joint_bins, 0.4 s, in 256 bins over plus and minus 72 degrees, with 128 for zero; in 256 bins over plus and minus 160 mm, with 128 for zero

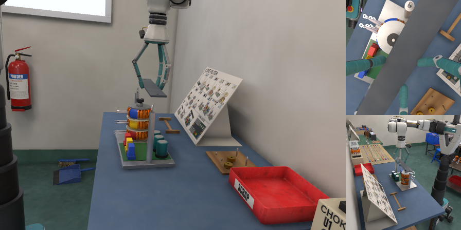R joints 96 47 -93 100 -87 90 -110, 501 -157 220, 1 0 -100, 96 -28 1, 56, tips 0 -39 199, 28 17 199, -28 17 199. Torso joints 414. Base. Camera 97 -971 373, 50 82 -27, 86 -50 9

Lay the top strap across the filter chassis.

126 135 128 136 126 126 125 60 128 128 128 128 128 128 128 128 128 128 128 128 128
